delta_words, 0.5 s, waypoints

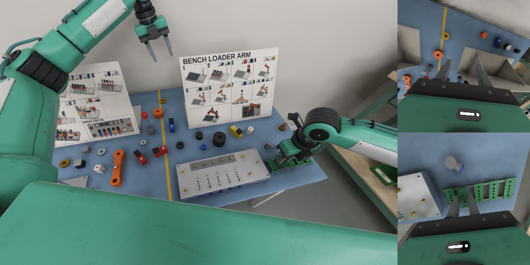R 322 507 243, 0 100 0, 97 0 23, 21. L -149 297 611, 21 98 1, 93 -20 32, 60. Base. Camera 547, 0 81 59, 100 0 0

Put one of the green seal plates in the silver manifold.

R left 57 up 83 away 39 tipaway 0 close 10 L left 4 down 2 tipnear 1 tipleft 12 B500500500
